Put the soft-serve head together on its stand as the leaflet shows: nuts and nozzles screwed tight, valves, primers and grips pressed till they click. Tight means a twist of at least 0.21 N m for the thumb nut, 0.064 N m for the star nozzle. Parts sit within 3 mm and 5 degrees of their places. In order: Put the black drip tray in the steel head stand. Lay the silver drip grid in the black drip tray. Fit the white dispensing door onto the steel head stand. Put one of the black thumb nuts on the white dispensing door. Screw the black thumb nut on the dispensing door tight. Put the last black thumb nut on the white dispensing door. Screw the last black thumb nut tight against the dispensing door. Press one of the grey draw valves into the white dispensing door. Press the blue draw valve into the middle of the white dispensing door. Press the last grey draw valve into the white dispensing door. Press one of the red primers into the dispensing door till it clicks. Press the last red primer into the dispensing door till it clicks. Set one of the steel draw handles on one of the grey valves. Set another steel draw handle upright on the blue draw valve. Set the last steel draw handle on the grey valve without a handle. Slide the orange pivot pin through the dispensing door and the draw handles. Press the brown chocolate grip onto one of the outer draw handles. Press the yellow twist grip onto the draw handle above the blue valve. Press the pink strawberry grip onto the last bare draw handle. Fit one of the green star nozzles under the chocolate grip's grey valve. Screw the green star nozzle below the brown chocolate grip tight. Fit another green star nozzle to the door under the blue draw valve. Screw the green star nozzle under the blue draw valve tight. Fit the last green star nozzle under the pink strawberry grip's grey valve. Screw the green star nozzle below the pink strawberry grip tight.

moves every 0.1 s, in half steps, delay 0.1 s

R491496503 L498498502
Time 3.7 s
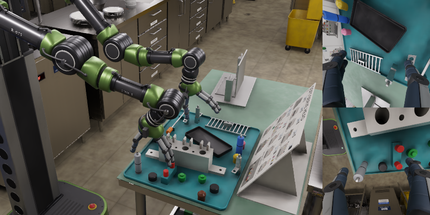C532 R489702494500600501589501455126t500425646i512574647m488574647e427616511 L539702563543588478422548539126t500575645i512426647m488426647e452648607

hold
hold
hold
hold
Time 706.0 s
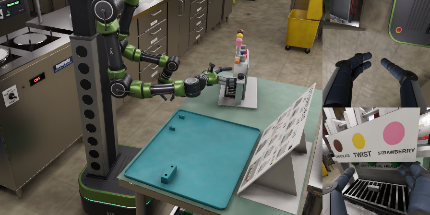C532 R586698644598496517517508402103t500441646i512564645m488558647e450706632 L509780731519598496404520520020t500519645i512482647m488482647e434699748

Ri500489503
Ri500488503
Ri500486503
Ri500485503
Ri500484503
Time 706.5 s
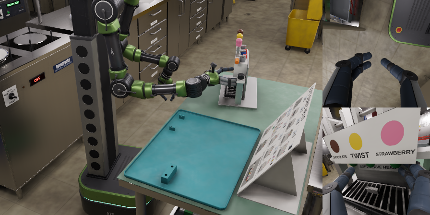C532 R588698643598496517517508402103t500441646i512563646m488558647e451705631 L509780731519598496404520520020t500519645i512482647m488482647e434699748

Ri500484503
Ri500483503
Ri500482502
Ri500482502
Ri500481502
Ri500481502
R500498498i500480502
R497498481i500480502
R492498474i500480502
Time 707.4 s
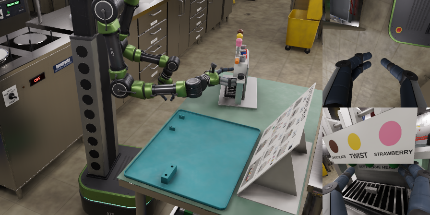C532 R588698642598496517517508402101t500441646i512559646m488558647e451705631 L509780731519598496404520520020t500519645i512482647m488482647e434699748

R481498482
R471498503
R465498526i500494500
R474498534i500497500
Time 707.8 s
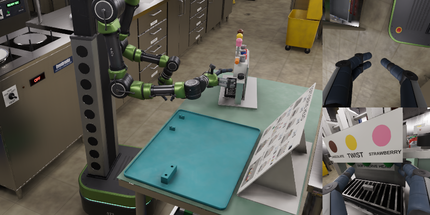C532 R585698640598496518518508402094t500441646i512547648m488558647e450706631 L509780731519598496404520520020t500519645i512482647m488482647e434699748

R493498525i500501500
R510498512i500503500
R518498503i500509500
R523498498i500510500
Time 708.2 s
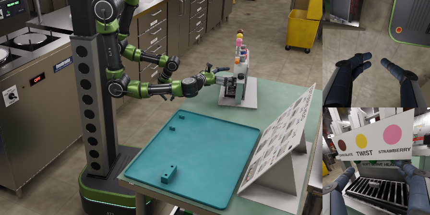C532 R583698644598496518518508402094t500441646i512547647m488558647e446706632 L509780731519598496404520520020t500519645i512482647m488482647e434699748

R529498495i500512500
R538498495i500515500
R544498494i500518500
R545498488i500521500
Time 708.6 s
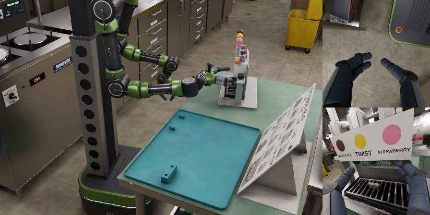C532 R583698644599496516516508402094t500441646i512546646m488558647e447706632 L508779731520598496404520520020t500519645i512482647m488482647e434699748

R543500475i500523500
R532500471i500524499
R502502478i500505499
R467498492i500494501
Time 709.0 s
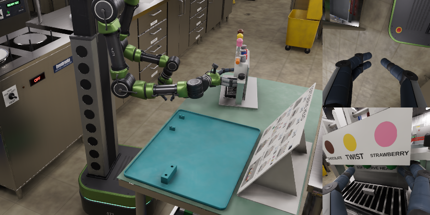C532 R590698640598496517517508402105t500441646i512568646m488558647e453705631 L510780731519598496404520520020t500519645i512482647m488482647e434699748

R454494506i500491501
R463494514i500493501
R485498514i500496500
R505502515
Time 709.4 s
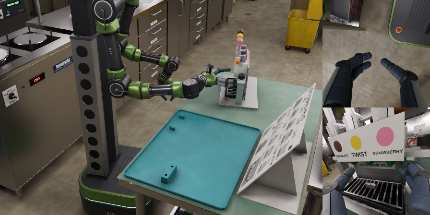C532 R583698641598496518519507402100t500441646i512559647m488558647e448706632 L509780731519598496404520520020t500519645i512482647m488482647e434699748

R510502522
R510500524
R509498518
R508496510
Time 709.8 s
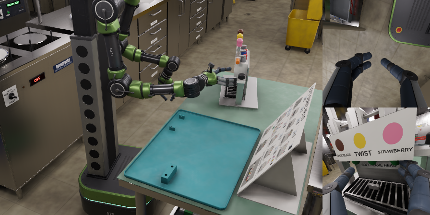C532 R585698644598496518518508402101t500441646i512560646m488558647e448706632 L509780731519598496404520520020t500519645i512482647m488482647e434699748

R511498504
R514498499i500495502
R517498497i500494502
R517498497i500493502
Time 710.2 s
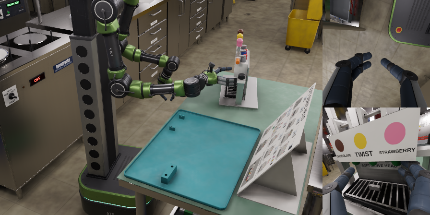C532 R586698644598496517517508402102t500441646i512562645m488558647e449706632 L509780731519598496404520520020t500519645i512482647m488482647e434699748

Ri500492503
hold
Ri500489503
Ri500487503
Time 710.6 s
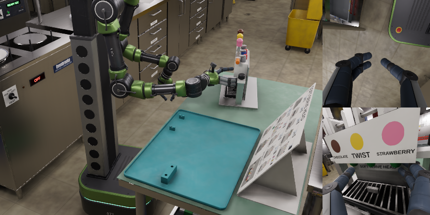C532 R588698643598496517517508402103t500441646i512564646m488558647e451705632 L509780731519598496404520520020t500519645i512482647m488482647e434699748

R501498504i500486503
Ri500485503
Ri500484502
Ri500483502
Ri500483502
Ri500482502
Ri500482502
R501498504i500481502
R498498489i500481502
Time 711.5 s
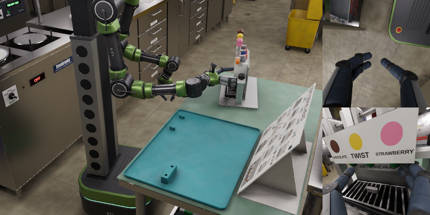C532 R588698643598496517517508402102t500441646i512562646m488558647e451705631 L509780731519598496404520520020t500519645i512482647m488482647e434699748

R492498474i500480502
R486500477
R475500491
R469500517i500492501
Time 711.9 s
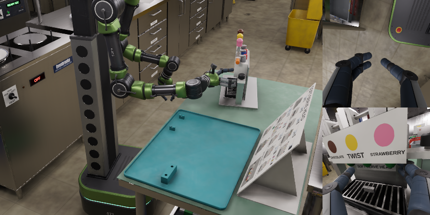C532 R587698640598496518518508402096t500441646i512550648m488558647e451705631 L509780731519598496404520520020t500519645i512482647m488482647e434699748

R466498532i500497500
R484498532i500501500
R503500519i500507500
R517500505i500511499
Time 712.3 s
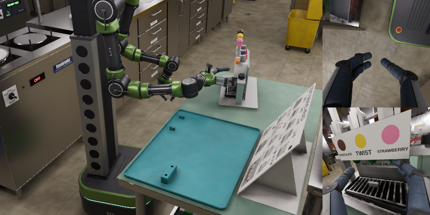C532 R582698643598496518519508402093t500441646i512545648m488558647e446706632 L509780731519598496404520520020t500519645i512482647m488482647e434699748

R521500498i500511499
R525500494i500512499
R530500493i500514499
R538498493i500517499
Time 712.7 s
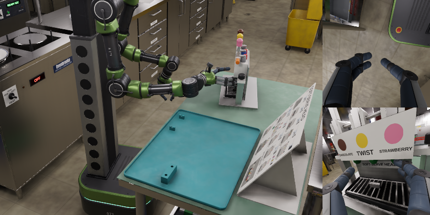C532 R583698644598496517518507402094t500441646i512547647m488558647e447706632 L509780731520598496404520520020t500519645i512482647m488482647e434699748

R544498492i500520499
R542498481i500523500
R536498472i500527500
R521498471i500530499
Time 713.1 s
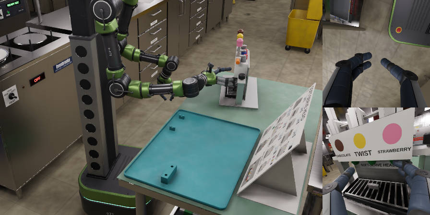C532 R585698643599495515516508402093t500441646i512544645m488558647e449706632 L508779731520598496404520520020t500519645i512482647m488482647e434699748

R502498478i500533498
R486498489i500538495
R477498502i500516497
R478498510i500491501
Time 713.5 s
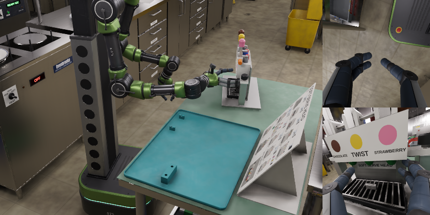C532 R586698640598496517517508402107t500441646i512571645m488558647e450706631 L509780731519598496404520520020t500519645i512482647m488482647e434699748

R491496515i500484503
R502498521i500487502
R510500524i500493501
R510500522
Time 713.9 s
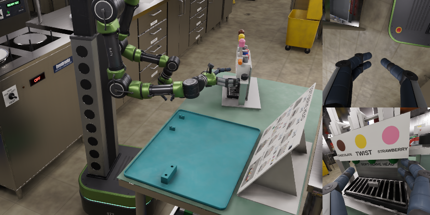C532 R584698642598496518519507402102t500441646i512561646m488558647e448706632 L509780731519598496404520520020t500519645i512482647m488482647e434699748

R510498514
R509498506
R508498499
R511498496
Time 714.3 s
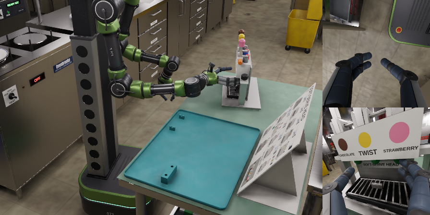C532 R586698645598496518518508402101t500441646i512559646m488558647e449706632 L509780731519598496404520520020t500519645i512482647m488482647e434699748

R513498494i500499501
Ri500499501
Ri500499501
hold
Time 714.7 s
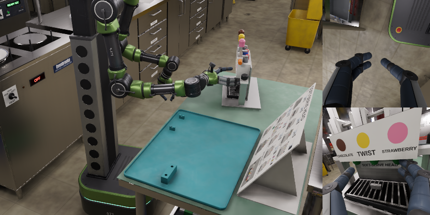C532 R587698644598496517517508402101t500441646i512560646m488558647e450706632 L509780731519598496404520520020t500519645i512482647m488482647e434699748

Ri500497501
Ri500497501
hold
Ri500496502
hold
Ri500495502
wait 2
R501500492i500495501
R497500483
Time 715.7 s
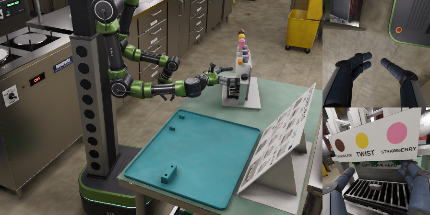C532 R587698644599496517517508402101t500441646i512559647m488558647e450706632 L509780731519598496404520520020t500519645i512482647m488482647e434699748

R494500479i500495501
R490500478
R478500484i500499500
R465502490i500503500
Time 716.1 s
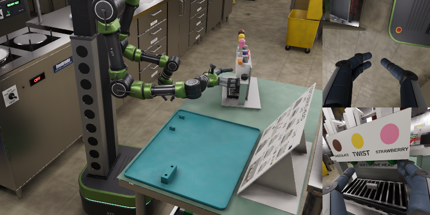C532 R586698640598496518518508402098t500441646i512554648m488558647e450706631 L509780731519598496404520520020t500519645i512482647m488482647e434699748

R456502494i500504499
R454502494
R467502494
hold
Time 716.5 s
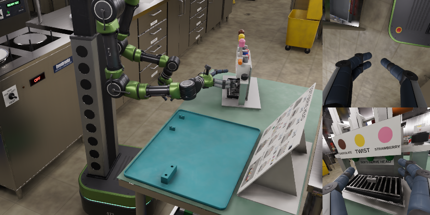C532 R579699639598496518519508402100t500441646i512557647m488558647e445706632 L509780731519598496404520520020t500519645i512482647m488482647e434699748

hold
R498498502
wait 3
R506498501
R518496501500496500500
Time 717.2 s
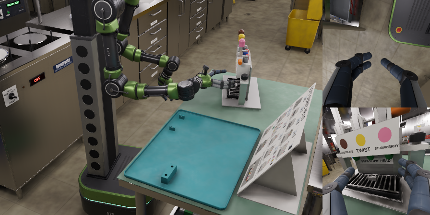C532 R578699639598496518519508402100t500441646i512558647m488558647e443706633 L509780731519598496404520520020t500519645i512482647m488482647e434699748

R530494503500494500500
R535494506500492500500
R533496506
R526496505498494500500
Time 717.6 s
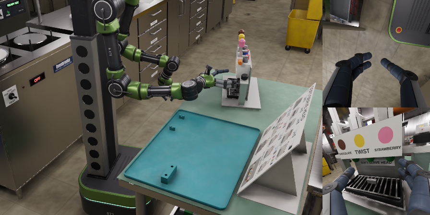C532 R582698639598496521521508403100t500441646i512558647m488558647e448706631 L509780731519598496404520520020t500519645i512482647m488482647e434699748

R514496502
hold
hold
hold
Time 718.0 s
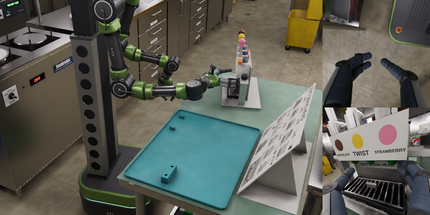C532 R586698640597496524524507403100t500441646i512558647m488558647e452705630 L509780731519598496404520520020t500519645i512482647m488482647e434699748

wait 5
R502498502
R503500505502500500500
R506500511
R505498517
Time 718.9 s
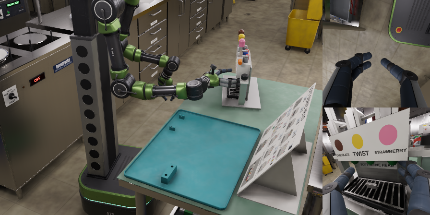C532 R586698640597496524524507403100t500441646i512558647m488558647e453705630 L509780731519598496404520520020t500519645i512482647m488482647e434699748

R505498517
R506498513
R507498505i500497501
R508498501i500495501
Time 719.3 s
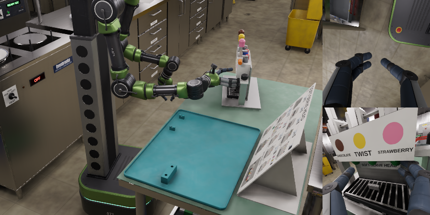C532 R587698642597496523523508403102t500441646i512562646m488558647e453705631 L509780731519598496404520520020t500519645i512482647m488482647e434699748

R510500500i500494502
R510500500i500493502
Ri500492502
Ri500491502
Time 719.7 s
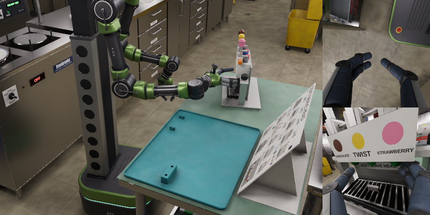C532 R588698642597496522523508403102t500441646i512562645m488558647e454705630 L509780731519598496404520520020t500519645i512482647m488482647e434699748

R504498503i500490502
hold
Ri500489503
hold
Ri500489503
Ri500488502
hold
Ri500488502
Ri500488502
Ri500487502
R505498507
R507498507
R508498510i500486502
R510498510
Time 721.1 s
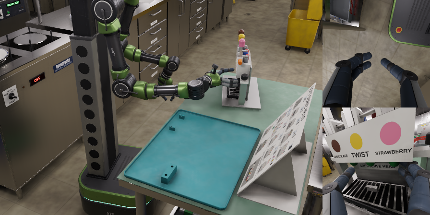C532 R589698641598496522522508403101t500441646i512560646m488558647e454705630 L509780731519598496404520520020t500519645i512482647m488482647e434699748

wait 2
Ri500485502
R508500510
hold
Ri500484503
R508498510
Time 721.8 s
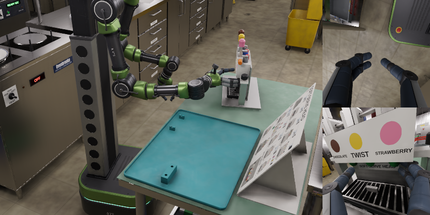C532 R589698641598496521521508403101t500441646i512560646m488558647e454705630 L509780731519598496404520520020t500519645i512482647m488482647e434699748

Ri500483503
hold
Ri500482503
hold
Ri500481503
R507498507
R502498500
R497498493i500481503
R494498487i500481503
R490498486i500484502
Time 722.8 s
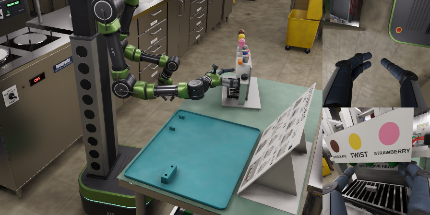C532 R589698640598496521522508403099t500441646i512557647m488558647e454705630 L509780731519598496404520520020t500519645i512482647m488482647e434699748

R480500488
R469502490i500490500
R457504492i500495500
R453504492i500505499
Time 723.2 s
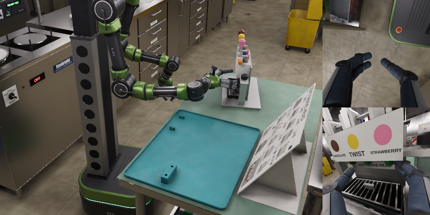C532 R586698638597496523523508403093t500441646i512544649m488558647e453705630 L509780731519598496404520520020t500519645i512482647m488482647e434699748

R463502493i500513499
Ri500513498
Ri500510499
Ri500505499
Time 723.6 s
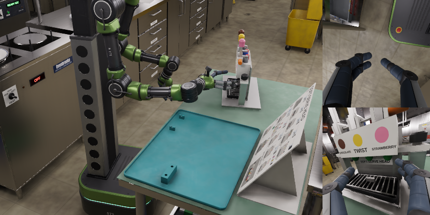C532 R580699637597496524524508403098t500441646i512553648m488558647e447706631 L509780731519598496404520520020t500519645i512482647m488482647e434699748

hold
hold
R484490497500502500500t500508500i500493500m500492500
R468476496498504502500t500512500i500489500m500489500
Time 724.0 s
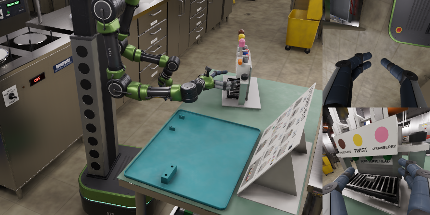C532 R580699637597496524524508403100t500441646i512558647m488558647e447706631 L509780731519598496404520520020t500519645i512482647m488482647e434699748

R456452498498508502500t500512500i500489500m500489500
R453428502496510501500t500512500i500489500m500489500
R458398509494510501500t500505500i500495500m500495500
R467374512492508501500t500506500i500496500m500495500
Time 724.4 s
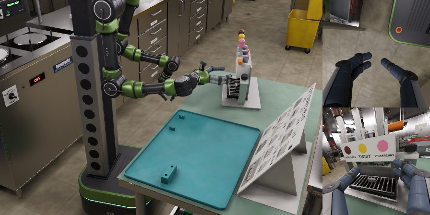C532 R573691636598498519519506402072t500456646i512545647m488545647e441706633 L509780731519598496404520520020t500519645i512482647m488482647e434699748

R477358512490506498500t500503500i500497500
R483360505492504499500t500504500i500495500m500495500
R476382488494502499500t500501500i500499500m500499500
R463414469496502501500t500510498i500493499m500493499
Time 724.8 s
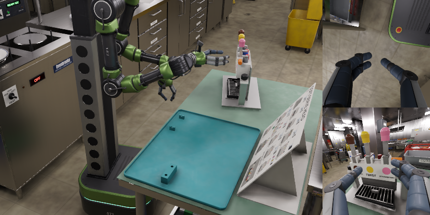C532 R569668638599498516516501401064t500460646i512541647m488541647e441706633 L509780731519598496404520520020t500519645i512482647m488482647e434699748

R460458464t500501500i500498500m500498500
R467492470t500506499i500495499m500495499
R479508482t500496501i500501500m500501500
R489508492500500500500
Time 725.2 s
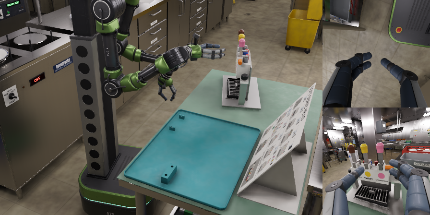C532 R564661632599500515515500401055t500465645i512537646m488537646e443706633 L509780731519598496404520520020t500519645i512482647m488482647e434699748

hold
hold
hold
hold
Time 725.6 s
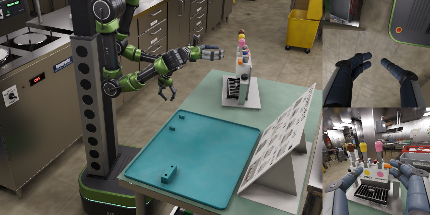C532 R563662632599500515515500401060t500461646i512538646m488538646e442706633 L509780731519598496404520520020t500519645i512482647m488482647e434699748

hold
hold
hold
hold
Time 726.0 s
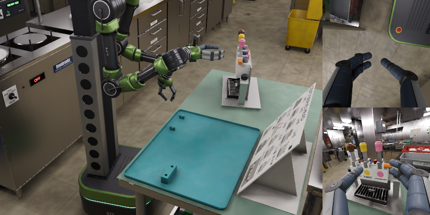C532 R563662632599500515515500401060t500461646i512538646m488538646e442706633 L509780731519598496404520520020t500519645i512482647m488482647e434699748

hold
hold
hold
hold
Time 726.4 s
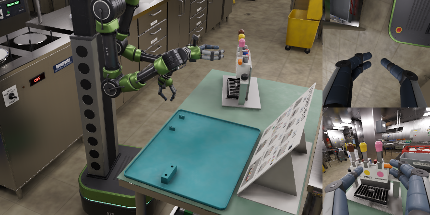C532 R563662632599500515515500401060t500461646i512538646m488538646e442706633 L509780731519598496404520520020t500519645i512482647m488482647e434699748

done
